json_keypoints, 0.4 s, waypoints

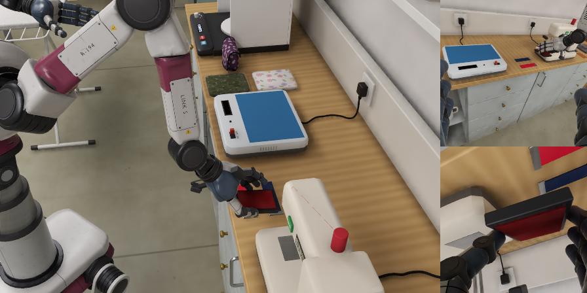R 328 -636 106, 42 -47 -77, 86 48 18, 66, tips 0 -18 148, 23 61 148, 0 65 147, -23 65 147. L 426 48 346, 21 -95 -23, -96 -25 14, 126, tips 0 76 145, 23 -74 147, 0 -74 147, -23 -74 147. Camera -337 -1046 920, 62 47 -63, 60 -80 -1
{"right": {"points": [277.0, -579.6, 199.2, 291.1, -656.7, 98.7, 364.8, -615.6, 114.1], "thumb": [0.0, -18.1, 147.6], "index": [23.0, 60.8, 147.8], "middle": [0.0, 65.4, 146.9], "ring": [-23.0, 65.4, 146.9]}, "left": {"points": [400.2, 161.6, 374.2, 356.0, 29.5, 356.2, 495.9, 66.2, 335.9], "thumb": [0.0, 75.8, 144.9], "index": [23.0, -74.1, 146.5], "middle": [0.0, -74.1, 146.5], "ring": [-23.0, -74.1, 146.5]}}

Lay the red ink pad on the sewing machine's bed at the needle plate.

{"right": {"points": [181.1, -672.1, 176.8, 204.8, -744.8, 77.8, 264.0, -708.3, 90.4], "thumb": [0.0, -8.6, 144.9], "index": [23.0, 41.5, 150.5], "middle": [0.0, 65.7, 146.8], "ring": [-23.0, 65.8, 146.8]}, "left": {"points": [399.9, 161.5, 374.3, 355.8, 29.4, 356.3, 495.7, 66.2, 336.0]}}
